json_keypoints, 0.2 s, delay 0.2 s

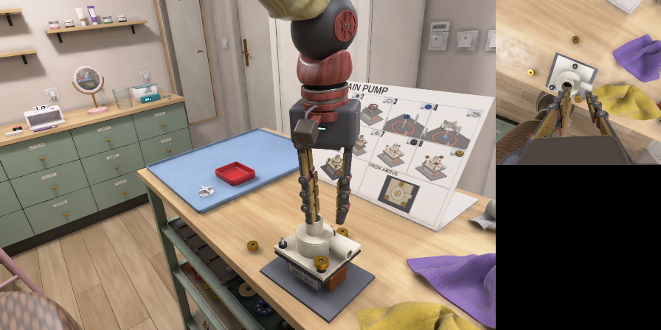R 566 -102 168, 2 0 -100, 42 -91 1, 33. Camera 209 -385 466, 54 73 -42, 77 -63 -11
{"arm": {"points": [563.3, -101.8, 288.0, 554.7, -77.5, 167.8, 576.9, -125.6, 168.2]}}

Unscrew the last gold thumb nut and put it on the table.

{"arm": {"points": [524.8, -120.7, 253.7, 514.2, -96.8, 133.7, 538.1, -144.0, 133.8]}}
